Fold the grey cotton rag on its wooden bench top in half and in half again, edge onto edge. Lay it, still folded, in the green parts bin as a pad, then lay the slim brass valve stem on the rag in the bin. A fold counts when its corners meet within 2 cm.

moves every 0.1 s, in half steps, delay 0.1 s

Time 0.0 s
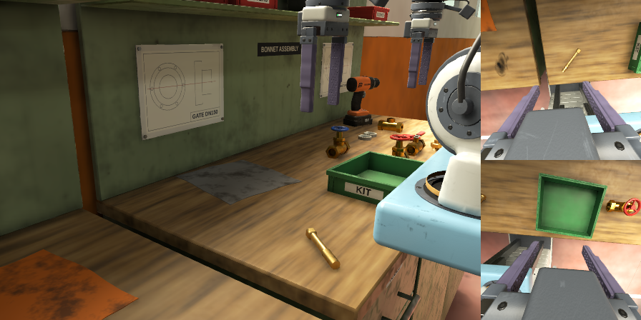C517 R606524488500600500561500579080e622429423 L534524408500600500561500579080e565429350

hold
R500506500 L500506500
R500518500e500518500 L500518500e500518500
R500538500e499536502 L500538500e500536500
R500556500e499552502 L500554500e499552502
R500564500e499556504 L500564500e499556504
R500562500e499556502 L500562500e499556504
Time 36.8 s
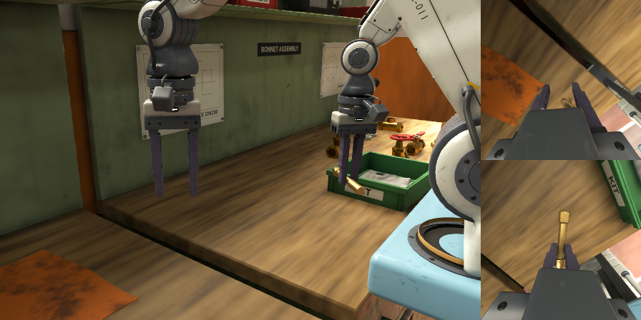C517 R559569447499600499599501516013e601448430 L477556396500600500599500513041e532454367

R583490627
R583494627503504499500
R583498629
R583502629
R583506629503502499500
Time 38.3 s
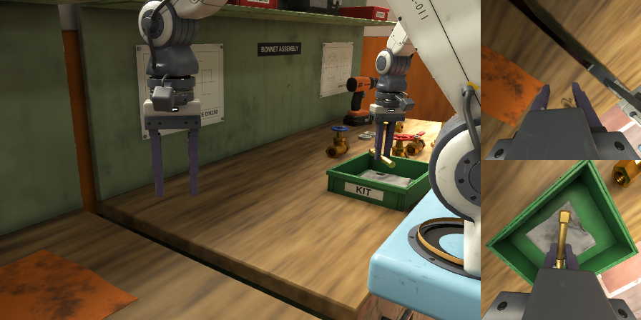C517 R596575505500600500599500511013e610455460 L477556396500600500599500513041e532454367

hold
R504516501
R508534502
R510550501
R510558501
R508556501
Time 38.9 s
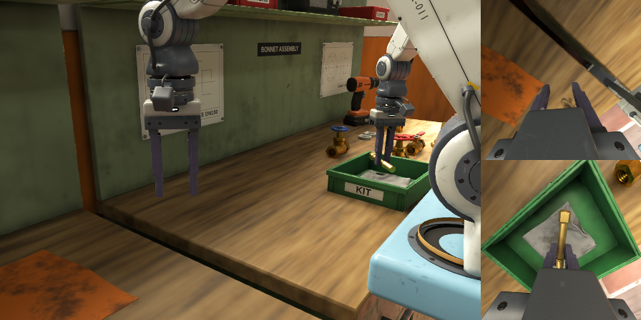C517 R597579505500600500599500511013e610457463 L477556396500600500599500513041e532454367

R504550501
R502540501
R500530500
R500518500
hold
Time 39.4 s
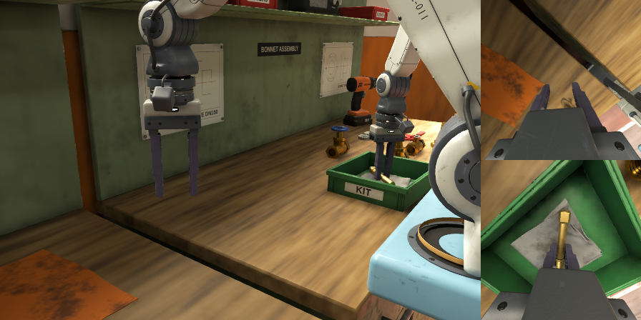C517 R598589505500600500599500511013e608462470 L477556396500600500599500513041e532454367

hold
hold
R500500500500500500514
hold
hold
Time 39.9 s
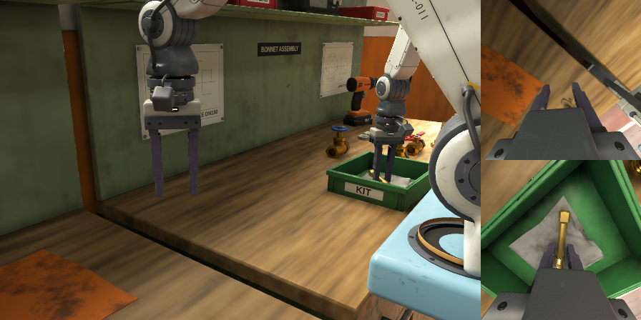C517 R598591505500600500599500511027e608462471 L477556396500600500599500513041e532454367

hold
R500496500
R500480500
R500458500
R500432500500500500503
R500410500500500500505
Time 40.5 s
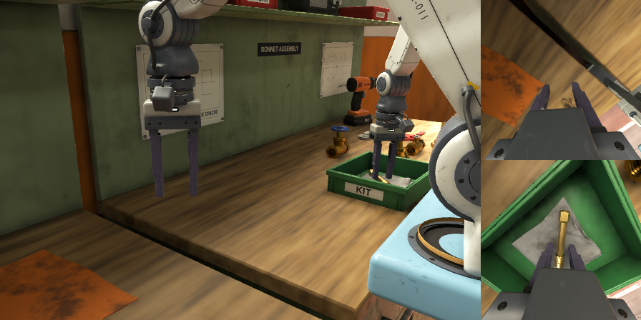C517 R598587505500600500599500511027e608461469 L477556396500600500599500513041e532454367

R500394500
R501384498500500500505
R501382498
R501384498500500500503
R501396498
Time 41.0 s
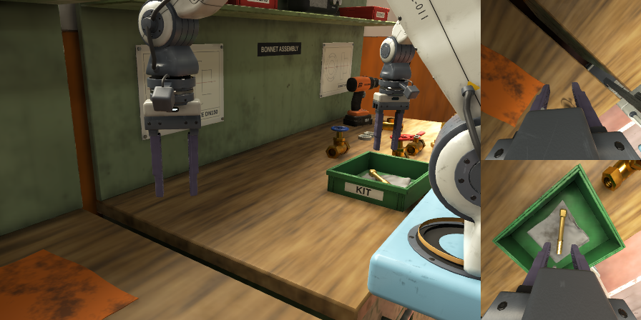C517 R598565505500600500599500511040e612452455 L477556396500600500599500513041e532454367

R501412498
R500442500
R500470500
hold
hold
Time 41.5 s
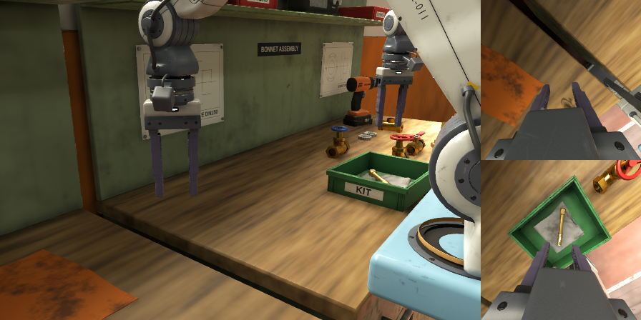C517 R598552505500600500599500511040e615448446 L477556396500600500599500513041e532454367

hold
hold
hold
hold
hold
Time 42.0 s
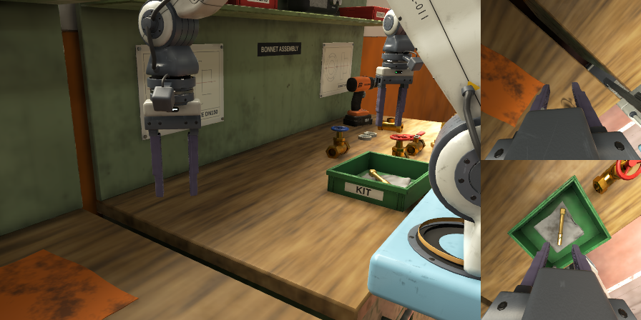C517 R598551505500600500599500511040e615448445 L477556396500600500599500513041e532454367

hold
hold
hold
hold
hold
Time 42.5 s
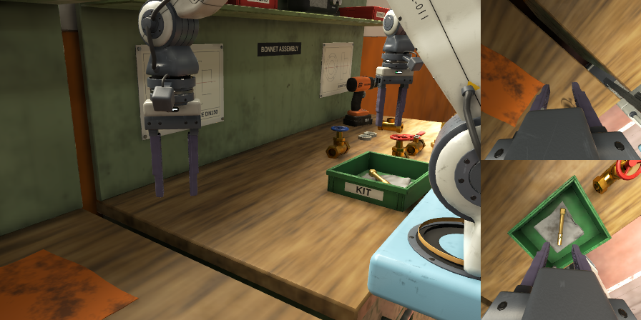C517 R598551505500600500599500511040e615448446 L477556396500600500599500513041e532454367

done
